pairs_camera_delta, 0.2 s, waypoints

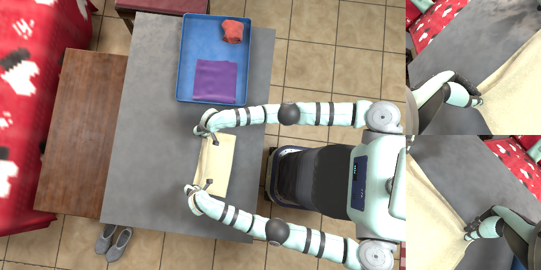R 13 1 1214, 37 24 90, -92 1 38, 0, tips 12 31 106, 22 41 105, 2 43 107. L -24 231 1187, 40 8 91, 90 17 -40, 0, tips 13 -32 106, 18 -44 106, 4 -42 107. Base. Camera 2034, 0 -12 -99

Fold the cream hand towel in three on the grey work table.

R: position x=-3 y=+1 z=-1 rotation rx=+0.0 ry=-1.5 rz=-0.3 thumb thumb_x=+1 thumb_y=+14 thumb_z=-4 index index_x=-5 index_y=-3 index_z=-2 middle middle_x=+1 middle_y=-2 middle_z=-3 | L: position x=-3 y=-1 z=-1 rotation rx=+0.0 ry=-1.4 rz=+0.7 thumb thumb_x=+0 thumb_y=-10 thumb_z=-4 index index_x=-1 index_y=+3 index_z=-2 middle middle_x=+0 middle_y=+1 middle_z=-3 | base forward=-1 left=+0 turn_left=+0.0
